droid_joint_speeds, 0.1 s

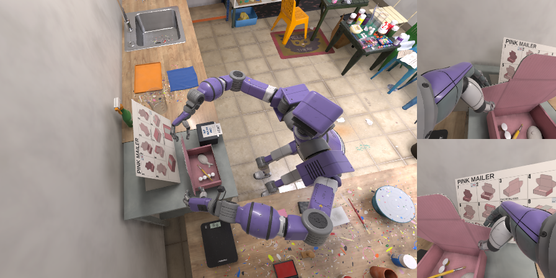R joints 121 50 -74 80 96 -51 48, 673 -165 168, 7 70 -71, 100 -9 0, 38, tips 15 20 124, 21 73 125, 4 73 125, -12 74 122. L joints -26 138 53 83 130 -25 42, 673 119 166, 6 -70 -71, -100 -8 0, 39, tips 15 -20 124, 21 -73 125, 4 -74 125, -12 -74 122. Torso joints 360. Base. Camera 633 324 1065, -9 -44 -89, -97 25 -3

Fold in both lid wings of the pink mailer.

[0.01, 0.01, 0.00, 0.02, -0.01, 0.00, 0.02, 0.70, 0.000, 0.000, 0.000, 0.000, 0.000, 0.000, 0.000, 0.000, 0.000, 0.000, -0.010, 0.000, 0.01, 0.00, -0.01, 0.01, 0.00, 0.00, 0.01, 0.68, 0.000, 0.000, 0.000, 0.000, 0.000, 0.000, 0.000, 0.000, 0.000, 0.000, 0.000, 0.000, 0.000, 0.000, 0.000, 0.00]
